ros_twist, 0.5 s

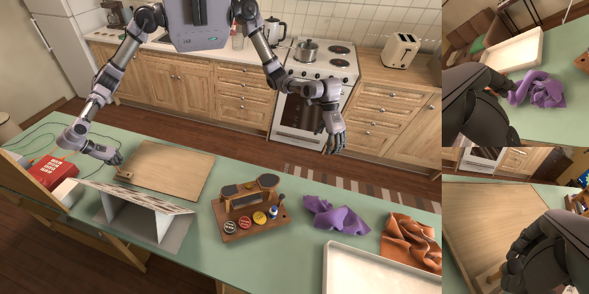R 374 -499 109, 0 0 -100, 0 100 0, 19, tips 15 28 125, 22 62 126, 5 61 126, -11 40 66, -27 38 59. L 592 425 256, 0 0 -100, -100 0 0, 96, tips 15 12 123, 26 -105 124, 5 -106 125, -16 -106 122, -40 -102 103. Base. Camera 1125 -124 892, -68 14 -72, 21 98 -1

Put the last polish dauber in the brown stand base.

right_twist: {linear: {x: 0.006, y: 0.001, z: 0.049}, angular: {x: 0.00, y: 0.00, z: -0.04}}
right_gripper: {position: 0.001}
right_thumb: {thumb_x: 0.002, thumb_y: 0.020, thumb_z: -0.007}
right_index: {index_x: -0.002, index_y: -0.012, index_z: -0.005}
right_middle: {middle_x: 0.000, middle_y: -0.012, middle_z: -0.005}
right_ring: {ring_x: 0.000, ring_y: 0.000, ring_z: -0.010}
right_little: {little_x: 0.001, little_y: -0.001, little_z: -0.008}
left_twist: {linear: {x: 0.000, y: 0.000, z: 0.000}, angular: {x: 0.00, y: 0.00, z: 0.00}}
left_gripper: {position: 0.096}
left_thumb: {thumb_x: 0.000, thumb_y: 0.000, thumb_z: 0.000}
left_index: {index_x: 0.000, index_y: 0.000, index_z: 0.000}
left_middle: {middle_x: 0.000, middle_y: 0.000, middle_z: 0.000}
left_ring: {ring_x: 0.000, ring_y: 0.000, ring_z: 0.000}
left_little: {little_x: 0.000, little_y: 0.000, little_z: 0.000}
cmd_vel: {linear: {x: 0.000, y: 0.000}, angular: {z: 0.000}}
